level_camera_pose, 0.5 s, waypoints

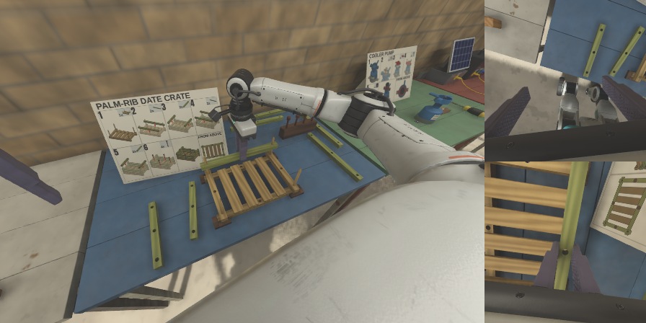R -3 438 428, 0 100 0, -39 0 92, 21. L -333 213 71, 0 100 0, 66 0 75, 128. Base. Camera 1331, 0 75 67, 100 0 0
R499610357500600500461500592021 L417553268500600500566500575128 B500500500

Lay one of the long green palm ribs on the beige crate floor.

R499613357500600500461500592000
